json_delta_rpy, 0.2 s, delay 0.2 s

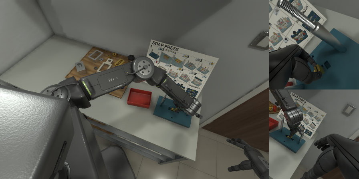R 542 -189 250, -10 26 -96, 72 68 12, 81, tips 13 -10 103, 18 89 104, 3 90 105, -11 90 102, -24 88 86. L 594 91 53, -21 3 -98, -74 -66 14, 6, tips 13 -26 104, 13 -51 105, 6 -37 52, -8 -36 47, -18 -35 43. Base. Camera 187 -57 753, 29 47 -83, 88 -47 4

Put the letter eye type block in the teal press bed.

{"left": {"position": {"x": 2.4, "y": 2.4, "z": -1.9}, "rotation": {"roll": -0.1, "pitch": -1.1, "yaw": -1.0}, "grip": 0.00, "thumb": {"thumb_x": -1.4, "thumb_y": 0.2, "thumb_z": 0.8}}}
